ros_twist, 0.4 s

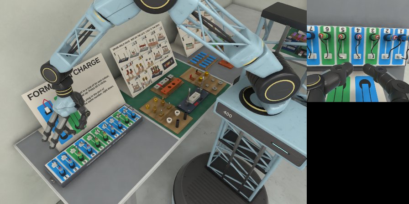R 595 -488 145, 5 16 -99, 99 10 7, 17, tips 0 -21 176, 30 124 157, 0 19 178, -30 125 157. Base. Camera 779 184 915, -48 -52 -70, -74 67 1

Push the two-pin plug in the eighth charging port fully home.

twist: {linear: {x: -0.201, y: -0.024, z: -0.007}, angular: {x: 0.00, y: 0.00, z: 0.00}}
gripper: {position: 0.017}
thumb: {thumb_x: 0.000, thumb_y: 0.000, thumb_z: 0.000}
index: {index_x: 0.000, index_y: 0.000, index_z: 0.000}
middle: {middle_x: 0.000, middle_y: 0.000, middle_z: 0.000}
ring: {ring_x: 0.000, ring_y: 0.000, ring_z: 0.000}
cmd_vel: {linear: {x: 0.000, y: 0.000}, angular: {z: 0.000}}
